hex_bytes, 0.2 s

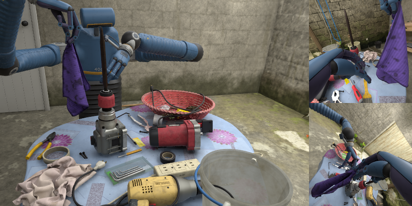R -301 108 837, 20 98 5, 95 -20 22, 0, tips 15 33 144, 23 46 143, 6 45 143, -9 36 58. L -193 268 881, -51 80 -32, -27 21 94, 36, tips 15 -16 144, 23 -67 142, 6 -67 142, -9 -32 70. Camera 1203, 2 38 93, 100 -4 0

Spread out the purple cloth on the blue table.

800800800800800800FEF8008008008008008008008008008008008008417E18127CD814844AFE800800800800800800800800800800800800
